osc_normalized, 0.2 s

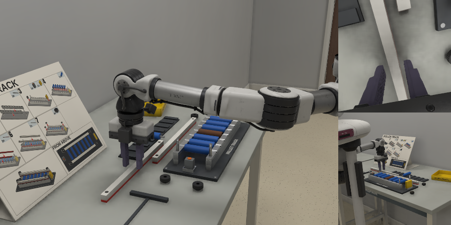R 870 83 854, 0 0 -100, -91 42 0, 30. Base. Camera 812 1077 1354, -4 -94 -34, -100 4 -1

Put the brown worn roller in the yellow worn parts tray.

[-0.006, -0.006, 0.107, 0.002, -0.001, 0.063, 0.45, 0.000, 0.000, 0.000]
